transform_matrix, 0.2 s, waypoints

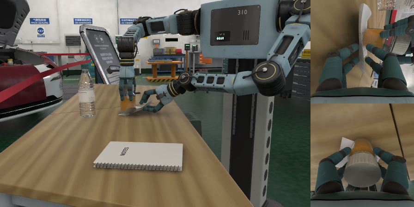R 316 -389 70, 0 0 -100, -84 -54 0, 48, tips 19 -32 130, 19 32 131, -19 31 131, -19 -32 131. L 281 -316 35, 21 -84 -50, 12 -48 87, 14, tips 18 16 131, 19 -15 131, -19 -14 131, -19 15 131. Camera 1150 407 276, -77 -60 -20, -61 79 -1
right matrix: 0.535 -0.845 -0.003 0.316 -0.845 -0.535 -0.002 -0.389 0.000 0.004 -1.000 0.070; gripper: 0.048; thumb: 0.019 -0.032 0.130; index: 0.019 0.032 0.131; middle: -0.019 0.031 0.131; ring: -0.019 -0.032 0.131
left matrix: 0.970 0.123 0.210 0.281 0.243 -0.483 -0.841 -0.316 -0.002 0.867 -0.498 0.035; gripper: 0.014; thumb: 0.018 0.016 0.131; index: 0.019 -0.015 0.131; middle: -0.019 -0.014 0.131; ring: -0.019 0.015 0.131

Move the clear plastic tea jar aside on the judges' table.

right matrix: 0.535 -0.845 -0.003 0.316 -0.845 -0.535 -0.005 -0.389 0.002 0.005 -1.000 0.070; gripper: 0.033; thumb: 0.019 -0.012 0.125; index: 0.020 -0.001 0.119; middle: -0.018 -0.001 0.120; ring: -0.018 -0.001 0.121
left matrix: 0.970 0.122 0.211 0.277 0.244 -0.483 -0.841 -0.299 -0.001 0.867 -0.498 0.040; gripper: 0.023; thumb: 0.018 0.020 0.131; index: 0.019 -0.019 0.131; middle: -0.019 -0.020 0.131; ring: -0.019 0.019 0.131
